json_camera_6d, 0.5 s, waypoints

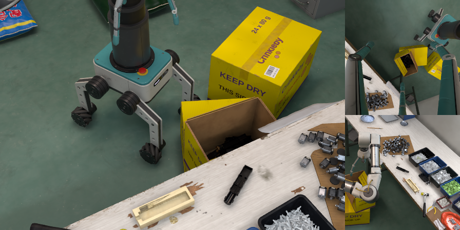R -87 -244 1133, 0 65 76, 54 -64 54, 175, tips 0 -96 200, 83 48 200, -83 48 200. Base. Camera 1700, 0 -65 -76
{"arm": {"position": [-0.087, -0.244, 1.133], "rotation": [-0.843, -0.410, 0.347, 0.537, -0.644, 0.544], "gripper": 0.175, "thumb": [0.000, -0.096, 0.200], "index": [0.083, 0.048, 0.200], "middle": [-0.083, 0.048, 0.200]}, "base": [0.000, 0.000, 0.000]}

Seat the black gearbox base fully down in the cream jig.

{"arm": {"position": [-0.087, -0.244, 1.133], "rotation": [-0.844, -0.408, 0.349, 0.537, -0.644, 0.545], "gripper": 0.175, "thumb": [0.000, -0.096, 0.200], "index": [0.083, 0.048, 0.200], "middle": [-0.083, 0.048, 0.200]}, "base": [-0.020, -0.074, 0.304]}
